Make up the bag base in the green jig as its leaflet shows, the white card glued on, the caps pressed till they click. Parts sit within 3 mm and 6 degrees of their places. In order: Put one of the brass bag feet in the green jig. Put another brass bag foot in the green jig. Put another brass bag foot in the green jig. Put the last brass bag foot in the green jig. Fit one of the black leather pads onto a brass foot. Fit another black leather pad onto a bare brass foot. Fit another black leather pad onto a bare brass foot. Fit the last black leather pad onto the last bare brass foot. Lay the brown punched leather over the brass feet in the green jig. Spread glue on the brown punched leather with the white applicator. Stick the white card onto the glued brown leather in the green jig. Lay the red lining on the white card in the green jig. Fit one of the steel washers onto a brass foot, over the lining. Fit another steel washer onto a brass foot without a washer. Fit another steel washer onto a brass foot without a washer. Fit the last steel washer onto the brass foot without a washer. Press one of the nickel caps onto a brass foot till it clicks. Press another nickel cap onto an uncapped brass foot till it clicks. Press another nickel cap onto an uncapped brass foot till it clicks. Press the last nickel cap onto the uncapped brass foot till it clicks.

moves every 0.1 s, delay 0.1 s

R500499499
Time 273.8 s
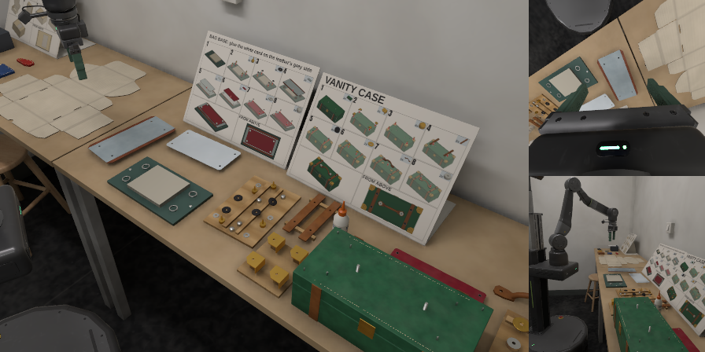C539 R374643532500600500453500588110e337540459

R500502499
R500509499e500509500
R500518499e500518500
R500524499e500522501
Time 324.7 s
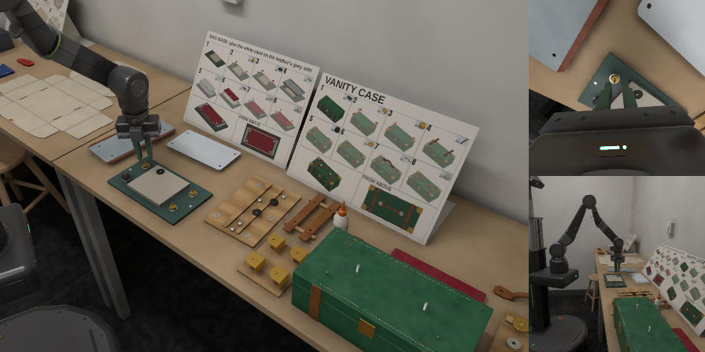C539 R414700507501600499600499505018e367569475

R508496492501500500504
hold
R499499499500500500500
R501500499500499500512
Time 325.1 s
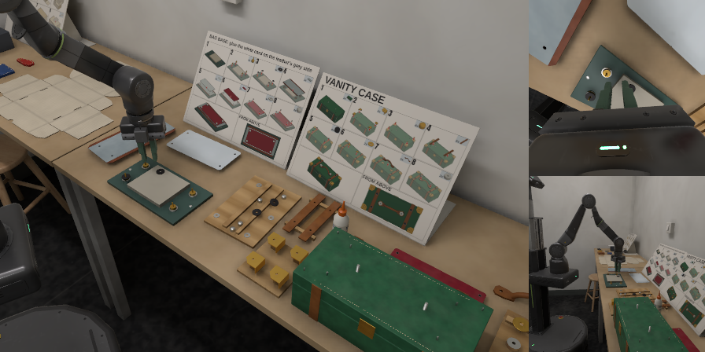C539 R418699504501600500600499505020e368568473

R505500496500493500500
R508500492500487500500
R512500489500482501500
R514500488500480501500
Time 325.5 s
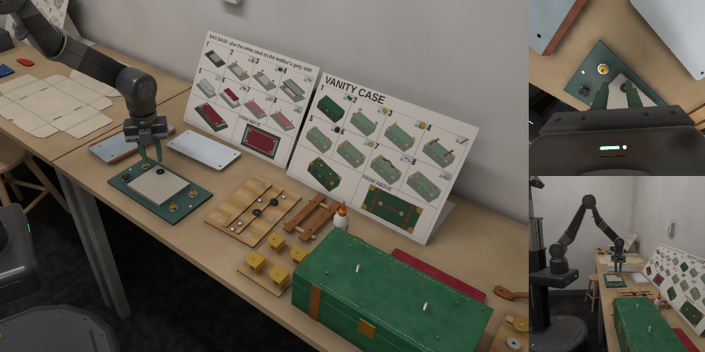C539 R421699502501600500598499518030e370569472

R512500490500482500500
R508500493500487500500
R503499496500494500500
hold
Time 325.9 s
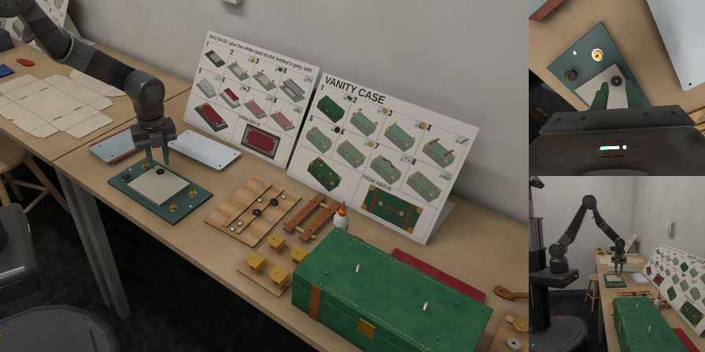C539 R426699499500600500592500540030e373570471

hold
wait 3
R500500499
hold
hold
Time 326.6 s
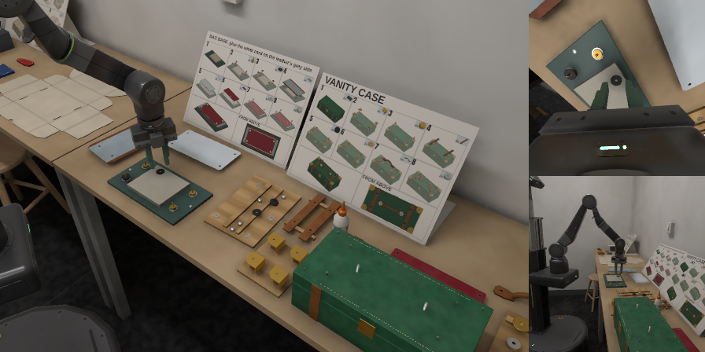C539 R426699499500600500591500540030e373570471

hold
R499504499
R498510498
R498512499
R499510499
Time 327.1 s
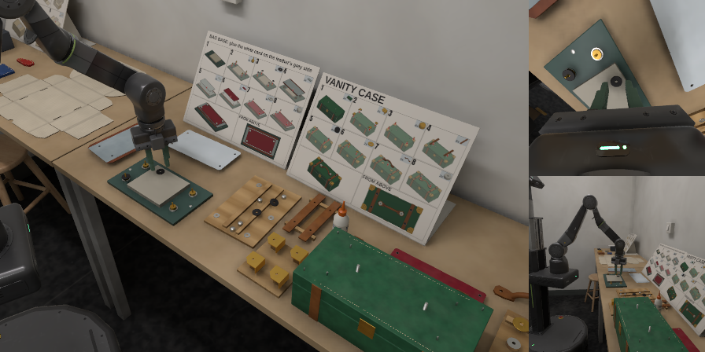C539 R426702498500600500591500540030e374571472

R500507499
R500504499
hold
hold
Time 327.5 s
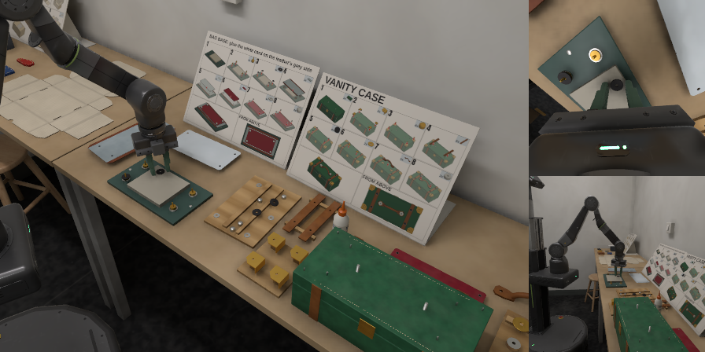C539 R426705498500600500591500540030e376572473

hold
R499499500500500500489
hold
hold
R500500499
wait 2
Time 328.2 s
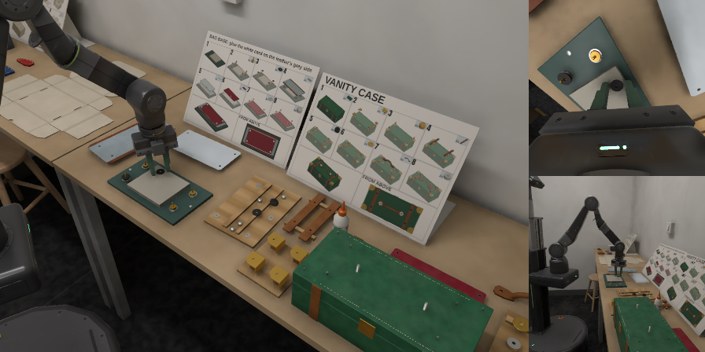C539 R426705498500600500591500540028e376573474

hold
hold
R498494500500500500496
R495484502
R486481509
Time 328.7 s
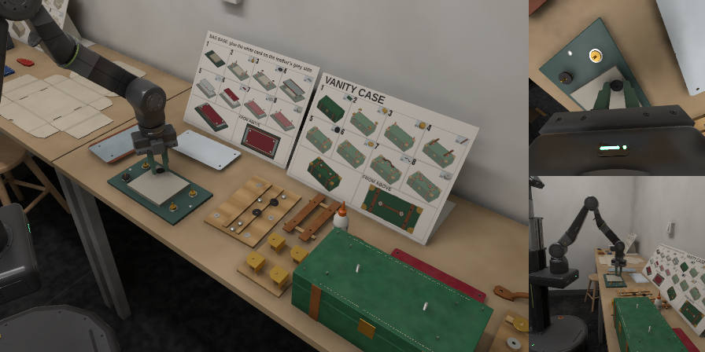C539 R425704499500600500592500540023e375572473

R474487518
R471496520
R477504515
R487507508
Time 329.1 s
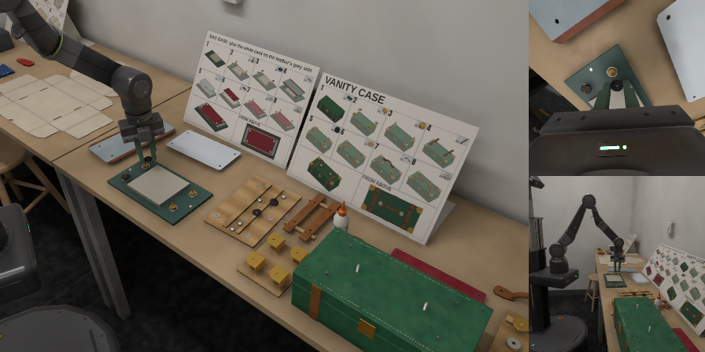C539 R416699506500600499591500540023e368569474

R495504503
hold
hold
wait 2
R499501500
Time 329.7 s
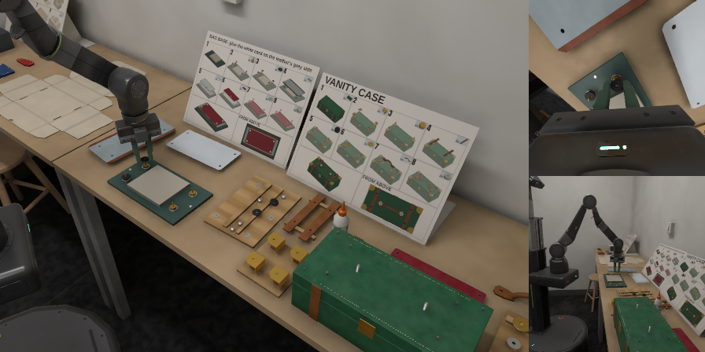C539 R414701507500600500591500540023e367569476

R499502500
R499504500
R499505500
R499505499
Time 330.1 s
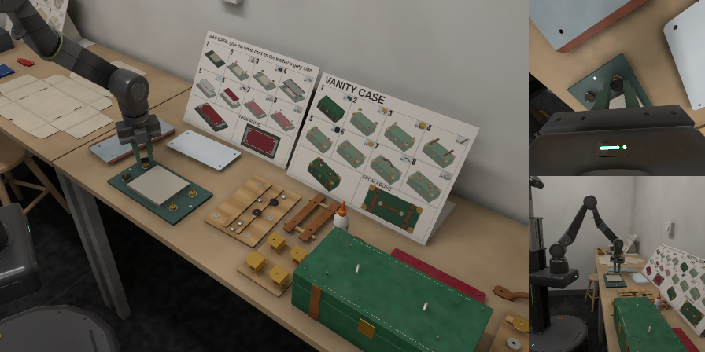C539 R413703508500600499591500540023e367570476

R499505499501500499500
R500505499
R499505499
R500503499
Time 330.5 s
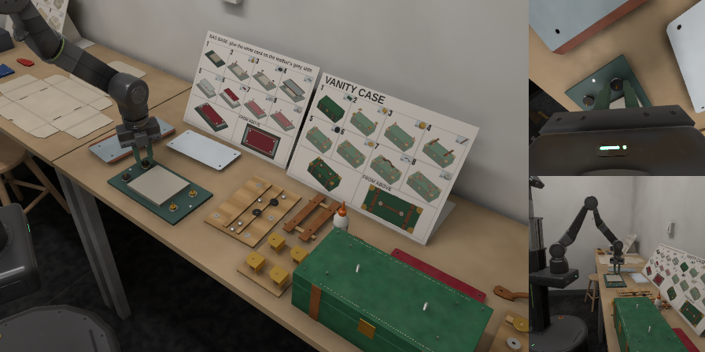C539 R413705508501600500591499540022e368571478

R499501499
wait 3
R500499499500500500515
R500499499500500500508
hold
hold
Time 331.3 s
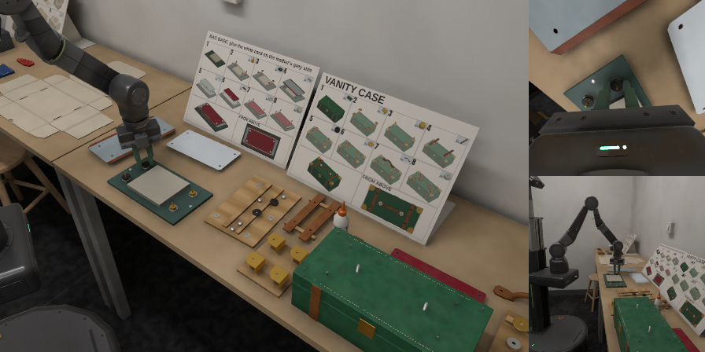C539 R414706508501600500591499540022e369571478

hold
hold
R500494499
R502485498
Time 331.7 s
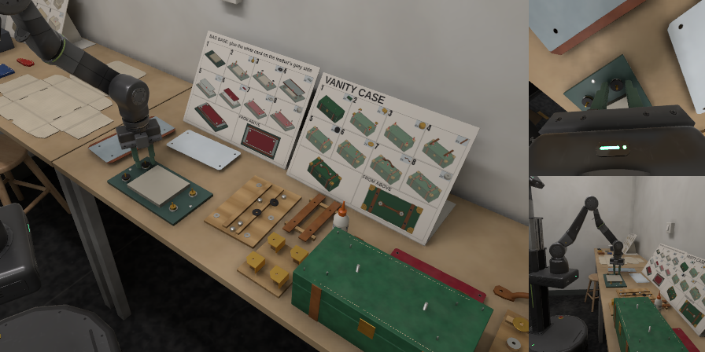C539 R413706508500600500591500540030e369571478

R511481492500502500500
R526484483500505500500
R538490476500508500500
R543495473500509500500
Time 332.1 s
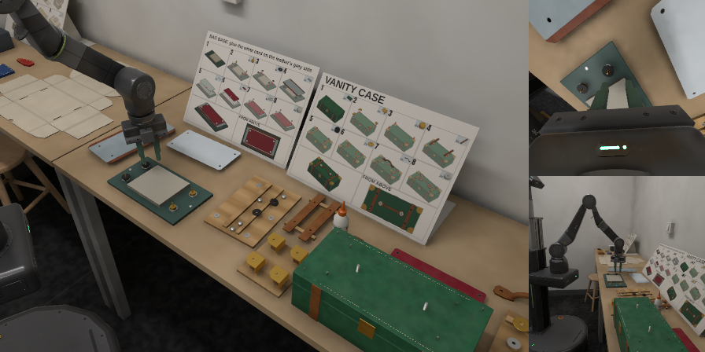C539 R421699503500600500593500536030e369569473

R545498472500508500500
R545499471500508500500
R545499471500509500500
R545499472500509499500
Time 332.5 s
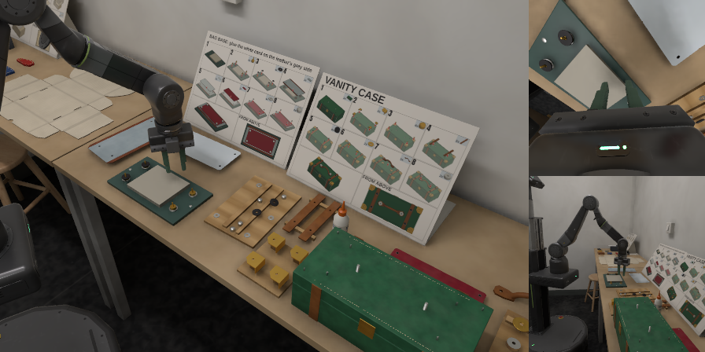C539 R441698491500600500597500524030e380572468

R545499472500508499500
R544499472499508500500
R545499472499509500500
R545499472500509499500
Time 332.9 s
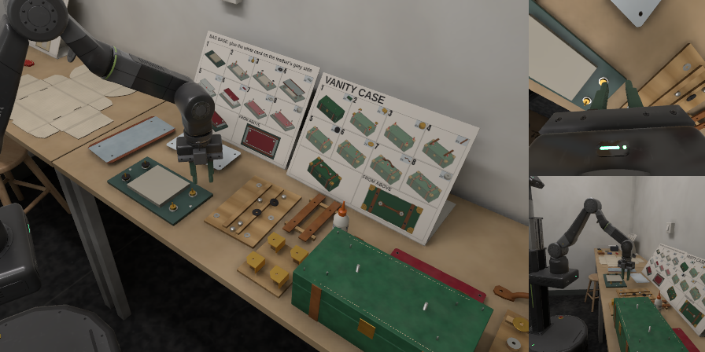C539 R460698479499600500599501511030e391578463

R545499472500508499500
R545499472500508499500
R543499473500508500500
R541499474500508500500
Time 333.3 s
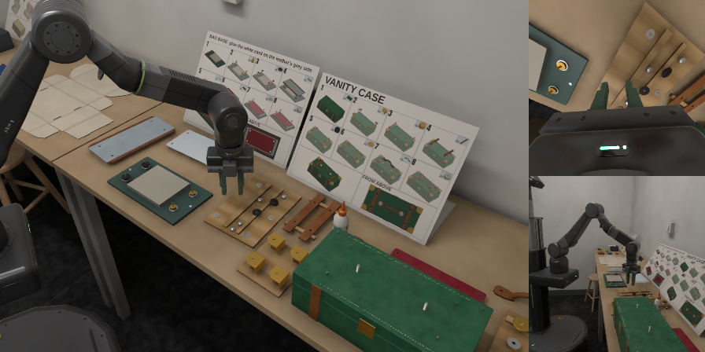C539 R480698467500600500600500498030e403586457

R534502479500507499500
R522508486499504499500
R510509493499502499500
hold
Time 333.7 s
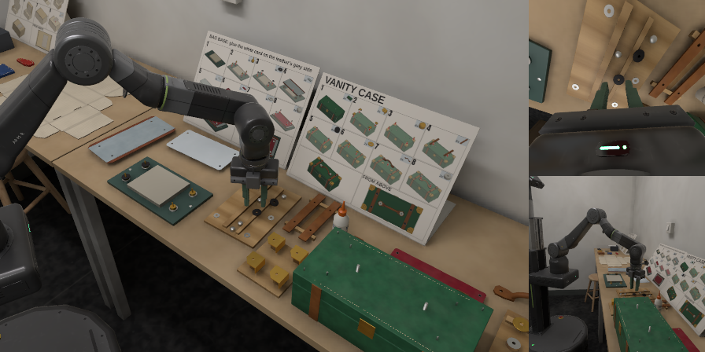C539 R493700459500600500599500490030e412595453

hold
hold
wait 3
R499499501
hold
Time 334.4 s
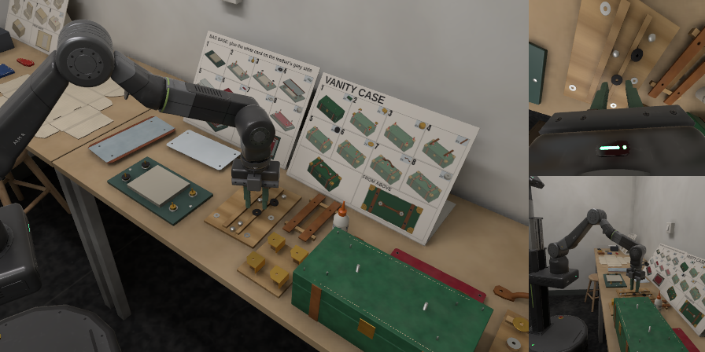C539 R493701459500600500599500489030e413595453

hold
hold
R499504500501499500500
R500510500501497500500
R500512500
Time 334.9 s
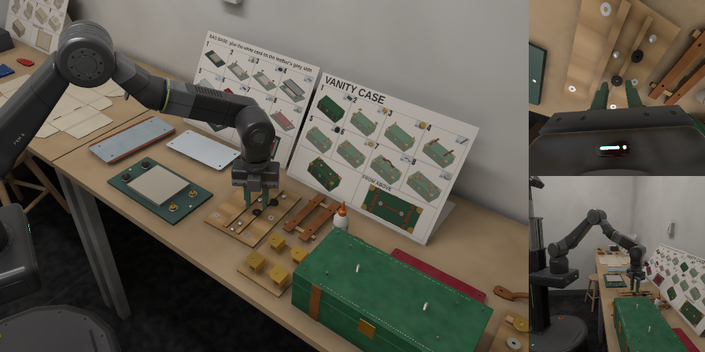C539 R493702459500600500600500491030e413596453

R499510500
R499506500
R499504500
hold
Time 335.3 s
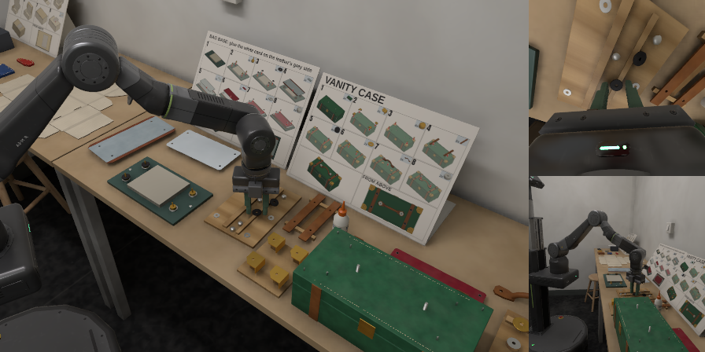C539 R494706459500600500600500492030e415598453

hold
hold
R499499500500500500489
hold
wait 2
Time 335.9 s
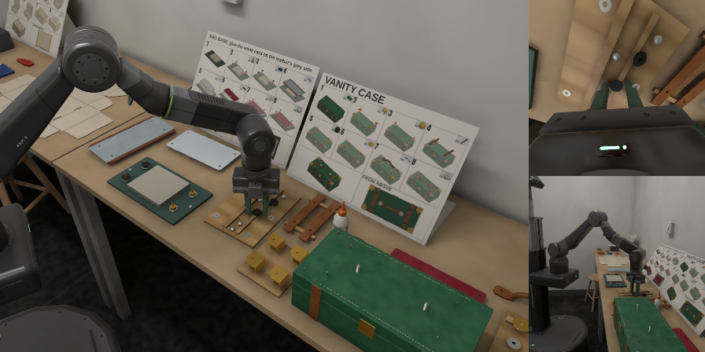C539 R494707459500600500600500492030e415598453

hold
hold
R498494500500500500496
R498485500
R489480501
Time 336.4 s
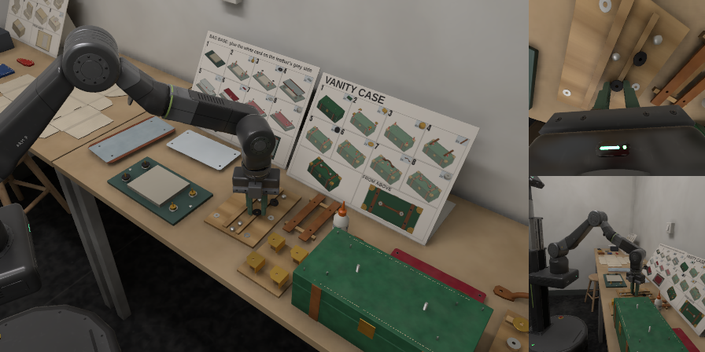C539 R494706459500600500600500492023e415598453

R474481503
R460486504
R453493504
R450498505
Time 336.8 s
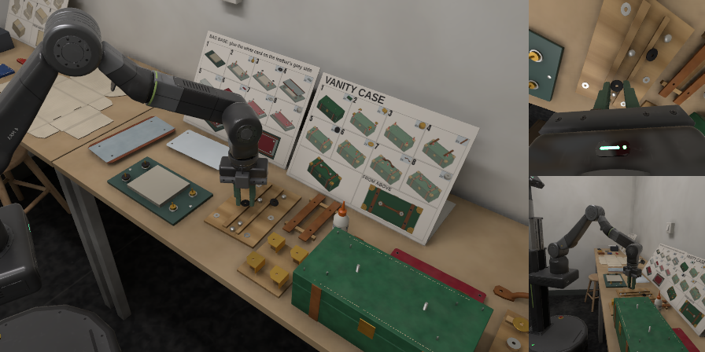C539 R484699460500600501600500492023e407588453

R449499505
R449499505
R449499504
R450499504
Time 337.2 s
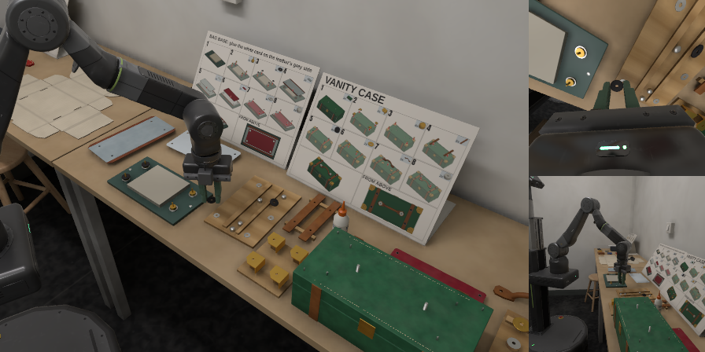C539 R462699462500600500600500492023e395577454

R453499504
R462502503
R475507502
R486507501
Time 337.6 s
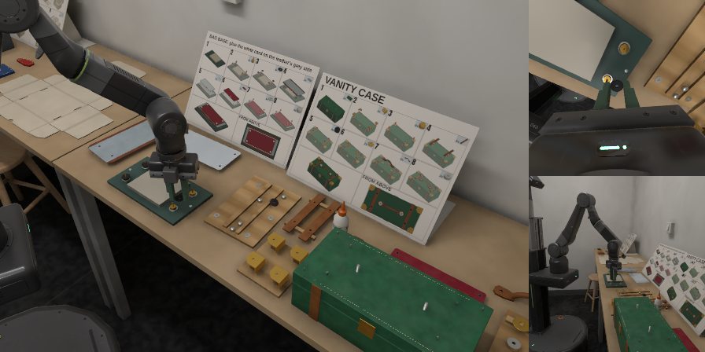C539 R443699464500600500600500492023e384569454

hold
hold
hold
R499500500499500500500
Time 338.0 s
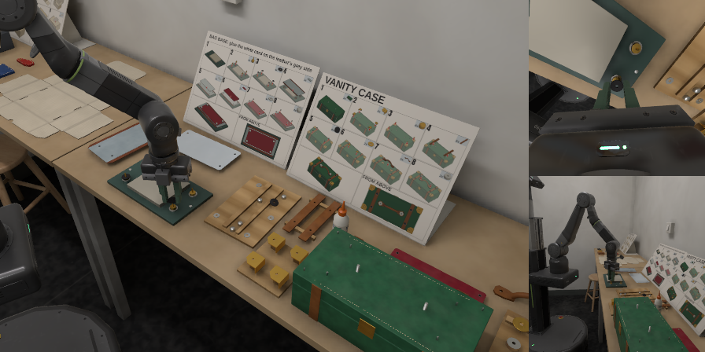C539 R440701464500600500600500492023e383569455

R499501501
R499503501
R499504500
R499505499
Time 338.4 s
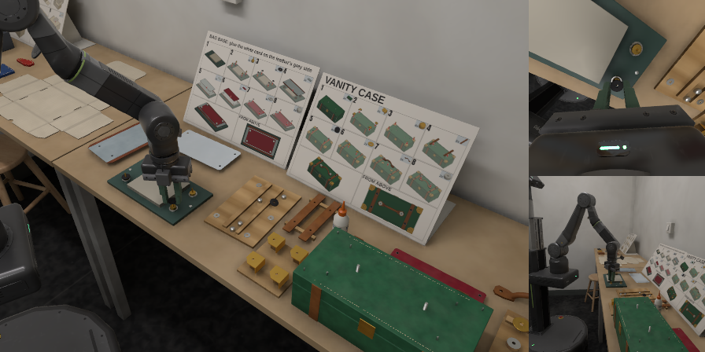C539 R440702464500600499600500492023e384570455

R499505500
R499505500
R499505500
R499505499
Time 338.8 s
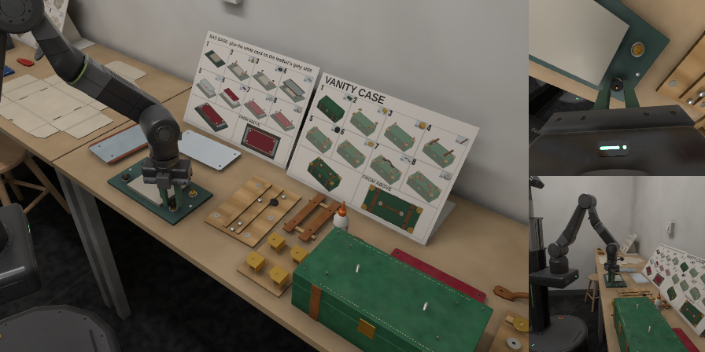C539 R440704464500600500600500492023e385571456

R499504500
hold
hold
hold
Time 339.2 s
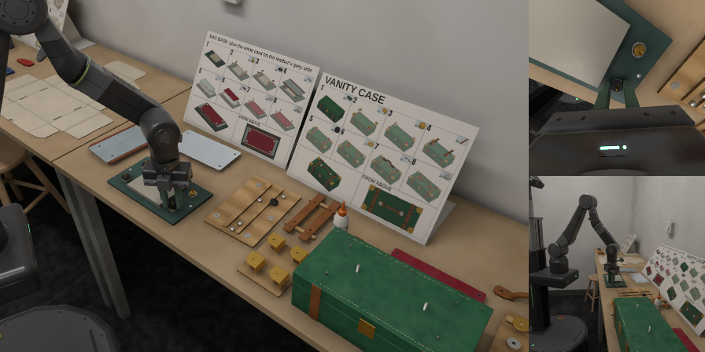C539 R439706464500600499600500492023e386572457

R500499499500500500515
R500499499500500500507
hold
hold
hold
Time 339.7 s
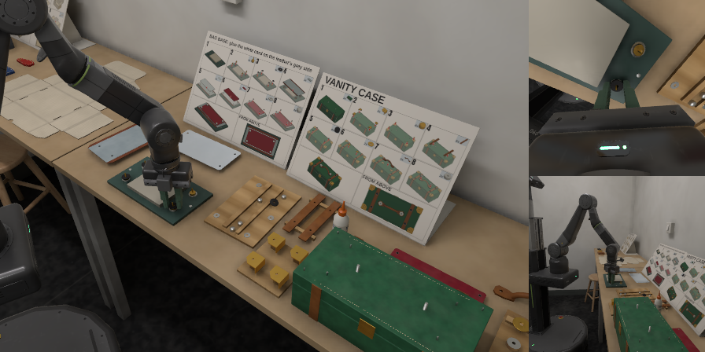C539 R440706464500600499600500492024e386572457

hold
R500494500
R502485500500499499500
R512481501500494499500
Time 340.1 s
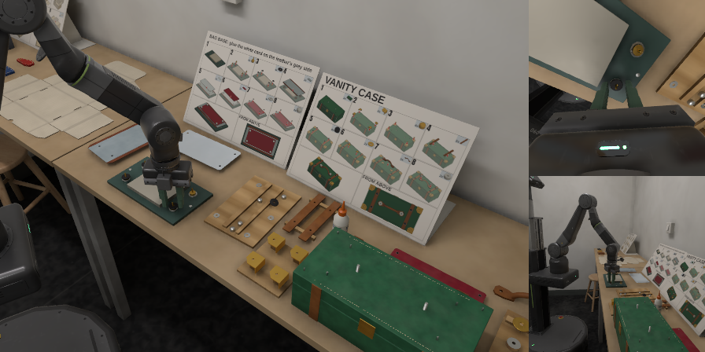C539 R440704464500600499600500492030e386571456

R528484502500487500500
R541491502500482501500
R548496502500479500500
R550499503500477500500
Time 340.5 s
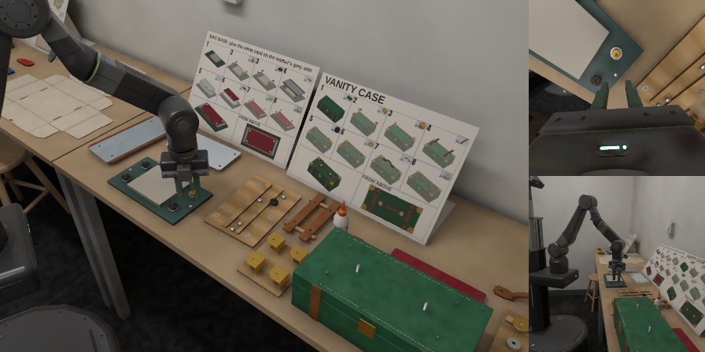C539 R453699465500600500599500513030e388573455

R550500503500477500500
R551500503500477500500
R551499503501477499500
R550499503501477499500
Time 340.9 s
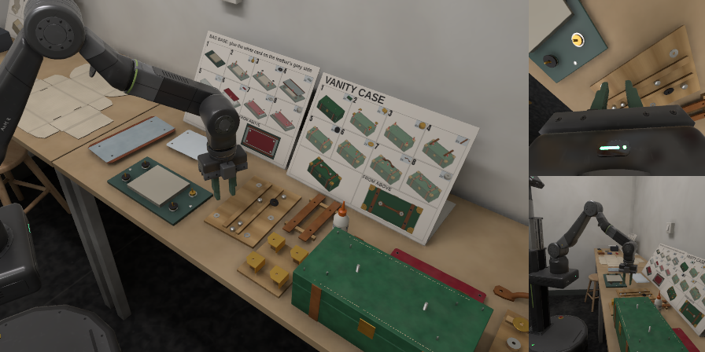C539 R476699466499600499589501546030e401583456

R550499503500477499500
R549500503500478500500
R545500503500480500500
R535504502500484499500
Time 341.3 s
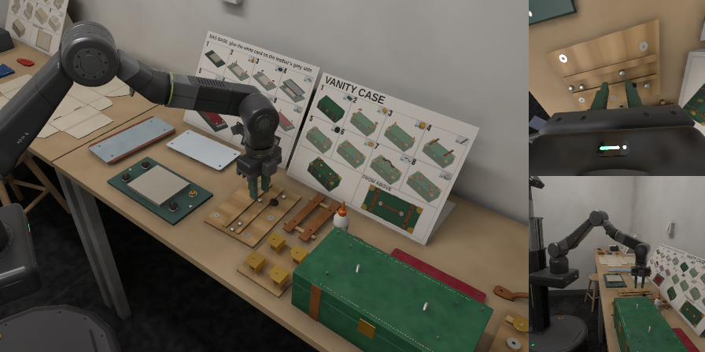C539 R498699468499600500568501573030e413598457

R521510501500490499500
R509511500
R502506500500499499500
hold
